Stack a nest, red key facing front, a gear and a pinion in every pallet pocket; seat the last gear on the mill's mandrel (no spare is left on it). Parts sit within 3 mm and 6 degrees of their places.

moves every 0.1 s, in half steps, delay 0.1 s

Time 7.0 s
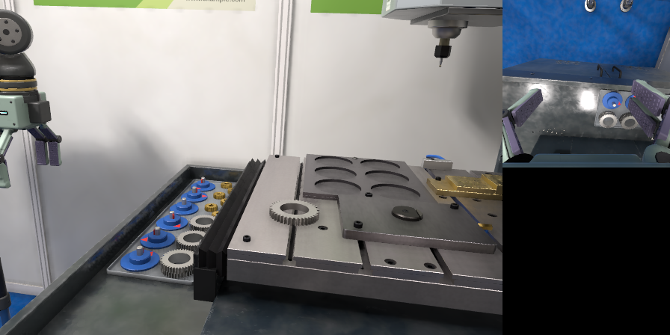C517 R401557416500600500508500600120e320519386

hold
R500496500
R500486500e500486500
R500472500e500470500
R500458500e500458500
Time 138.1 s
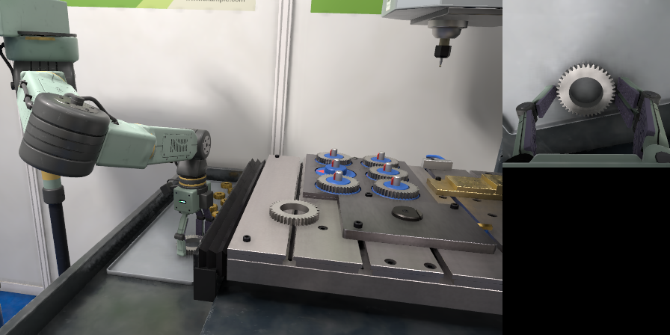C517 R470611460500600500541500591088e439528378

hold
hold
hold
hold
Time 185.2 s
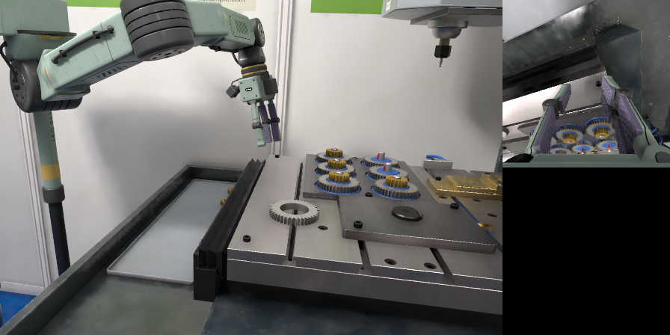C517 R510551485523597487550500587047e465491408

R443556580500500500500
R449568578500500500500
R458574574499500498500
R463578570499500498500
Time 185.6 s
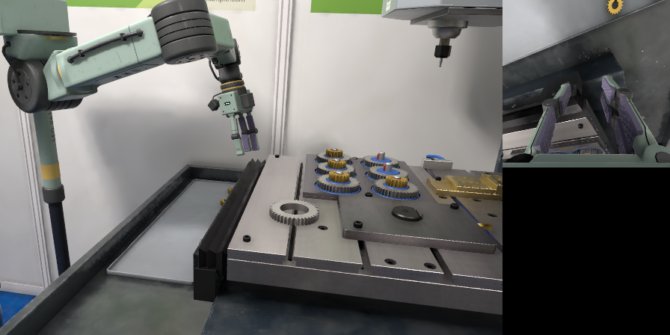C517 R498563503524596486550500587047e474493422

R466582567499500498500
R468588566501500497500e531556576
R472588560501500497500e526556572
R472590556e520556567
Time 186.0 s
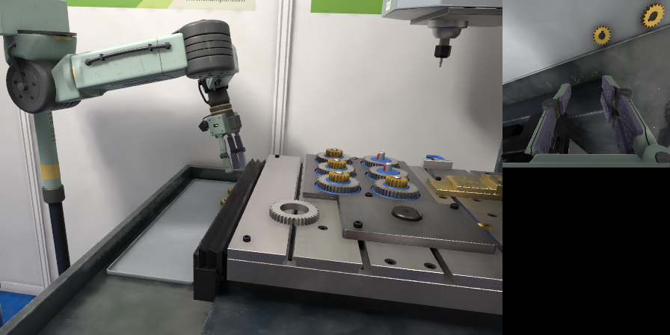C517 R491580517526595485550501587047e481501439

R476586550499500498500
R483574534
R492552518
R497528508
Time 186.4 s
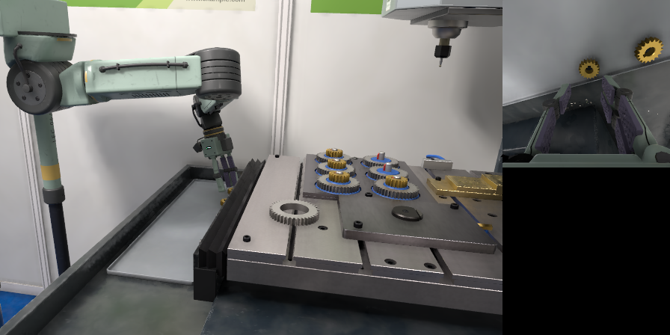C517 R486600527527595483551501586047e484514454

hold
hold
hold
hold
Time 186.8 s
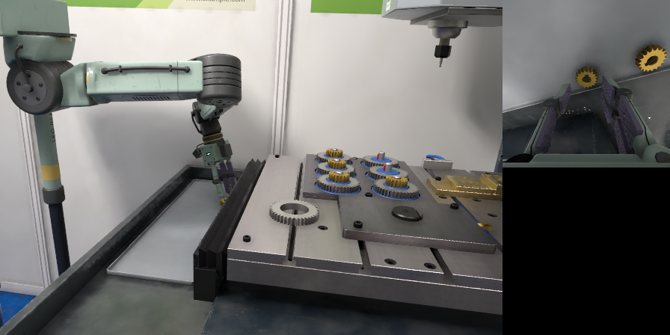C517 R485602528527595484550500586047e485514454

R498516501
R498530501
R500530500
R501520502
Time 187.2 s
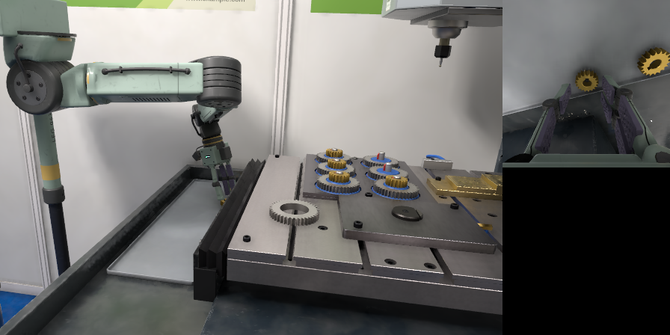C517 R485606528527595484550500586047e485517455

R500512500
R500508500
hold
hold
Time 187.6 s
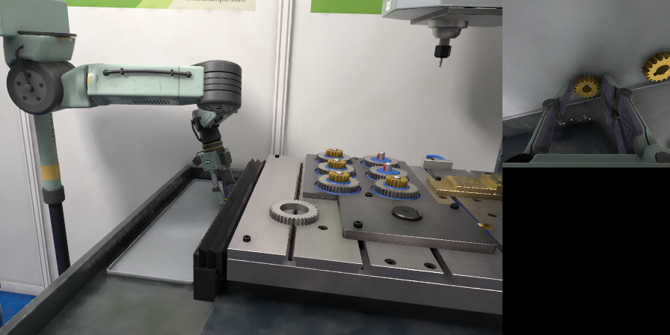C517 R485608528527595484550500586047e485518455

R500500500502502499479
hold
R500500500500500500500
hold
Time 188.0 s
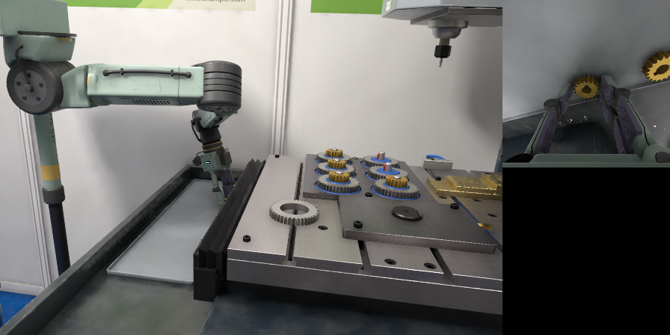C517 R485608528527595485551500586038e485518455

hold
hold
hold
hold
R500476500
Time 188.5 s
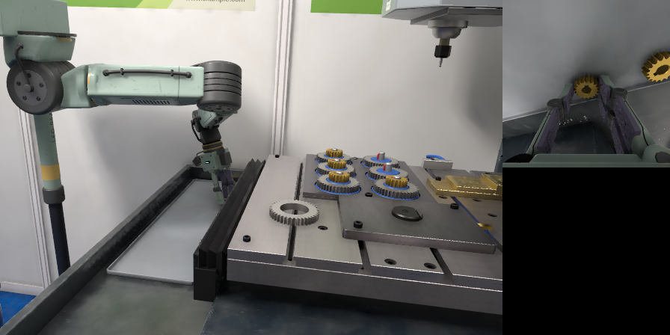C517 R485608528527595484551500586038e485518455

R503448497
R513418489500498500500
R522402479500496500500
R531394469500494500500
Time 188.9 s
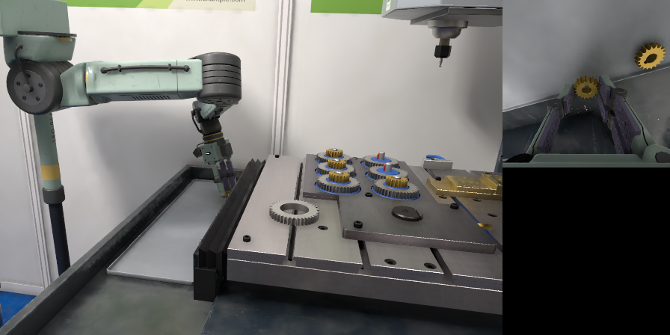C517 R486599527527595485550500586038e484512452

R535396463498492501500e485448444
R541398461498490501500e481450441
R544398457500490500500
R549406455500490500500
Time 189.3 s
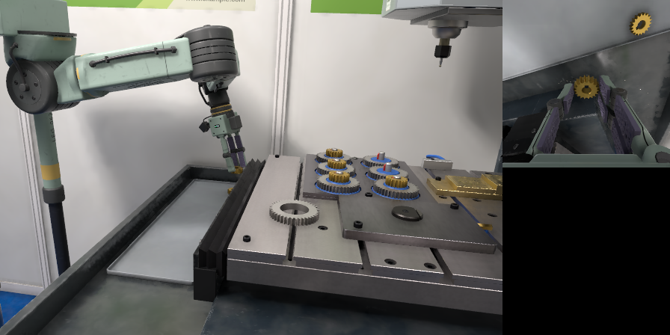C517 R493577520527595487545500589038e481500440

R555414453497490499500
R570422447497490499500
R577434444500490500500
R583448442500490500500
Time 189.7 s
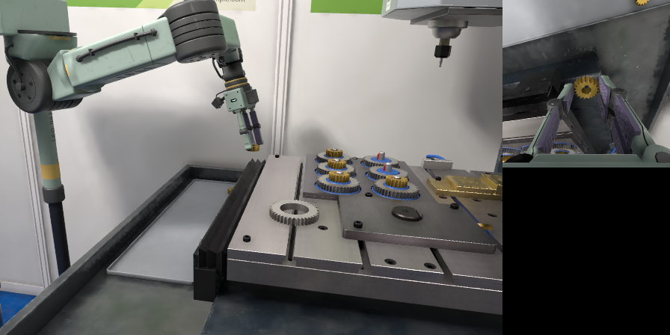C517 R505558510529595488538500593038e475491428

R591456441499490498500
R595464440499490498500
R593474442499490498500
R597480441499490498500
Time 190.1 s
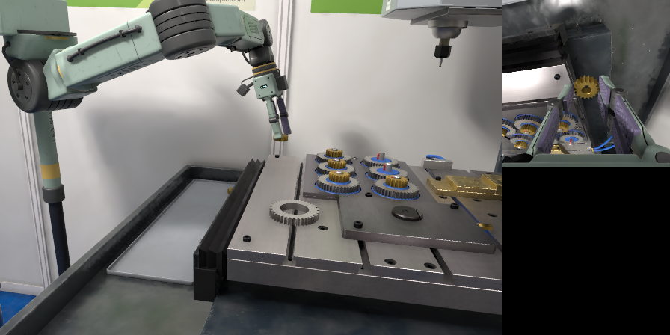C517 R524548498529595491531500595038e472490420

R598486443501490497500
R598490443501490497500
R602494441499490498500
R601498444499490498500
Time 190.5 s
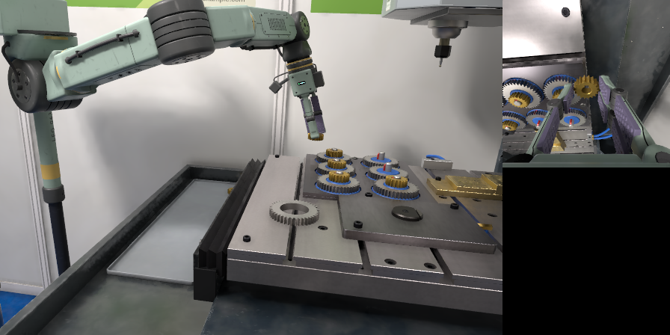C517 R545544485530595494524499597038e472493418

R601500444499492498500
R598502447499492498500
R594500449499494498500
R573500461499496498500
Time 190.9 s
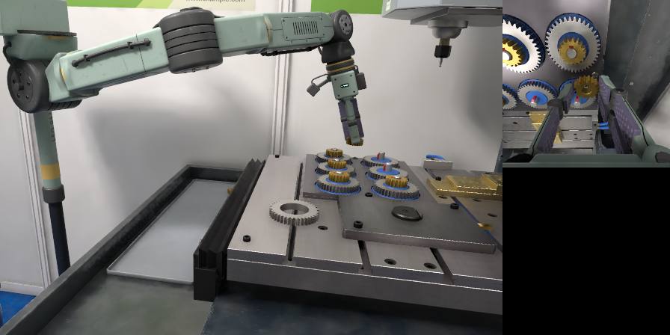C517 R567544473529595496517499599038e476497424

R552500473
R527500487
hold
R501500502499500498500
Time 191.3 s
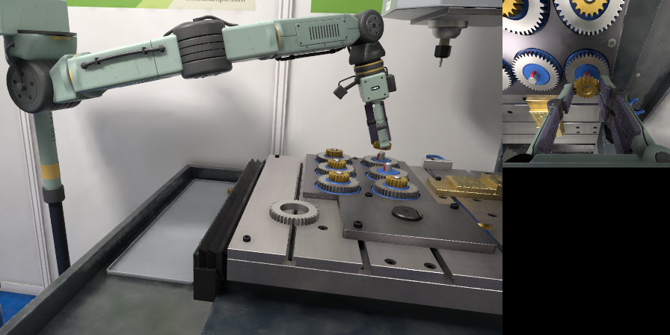C517 R578544467530595496515499599038e479500432

hold
R499502503
R499510503
R499518503
